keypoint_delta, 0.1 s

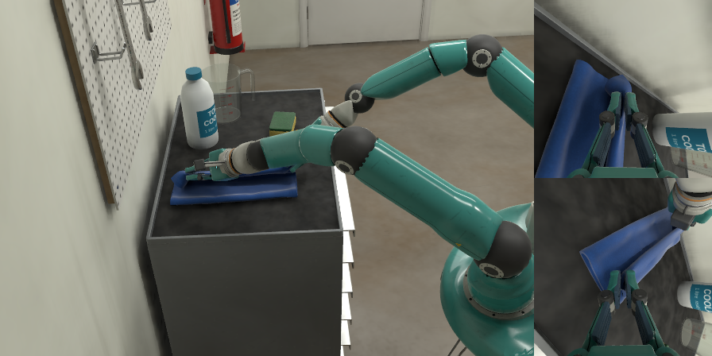R 13 920 1279, -72 68 -16, -68 -63 36, 6. L -238 923 1262, -78 48 40, -10 -73 68, 5. Camera 1945, -3 60 80, 100 6 0

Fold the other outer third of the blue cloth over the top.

R501510490508509496488488500 L500510489496496500500505498
